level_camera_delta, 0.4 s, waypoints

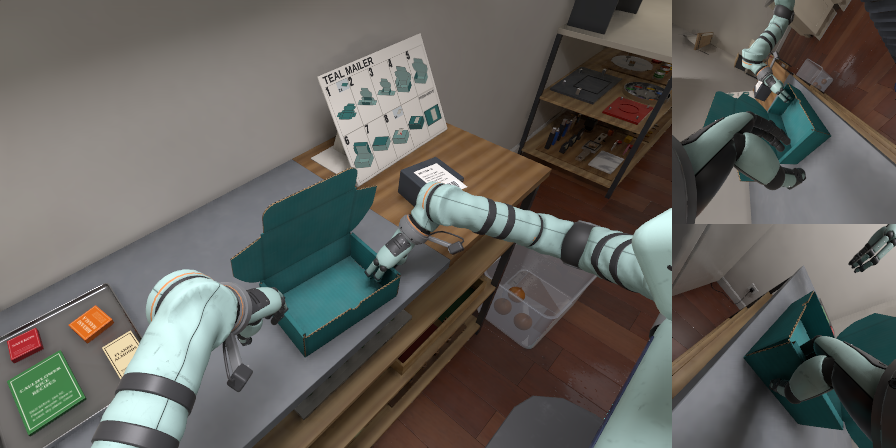R 96 698 586, -16 97 20, -82 -2 -58, 4, tips 14 33 103, 18 49 104, 3 50 104. L -113 548 358, -19 97 16, -65 -1 -76, 36, tips 13 -15 104, 18 -64 105, 4 -63 105. Base. Camera 1575, 0 68 73, 100 0 0

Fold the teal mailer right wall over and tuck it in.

R471501517500495500496t502524488i499484493m500493497 L439487462499496500501t500500500i500499500m500500500 B500500500
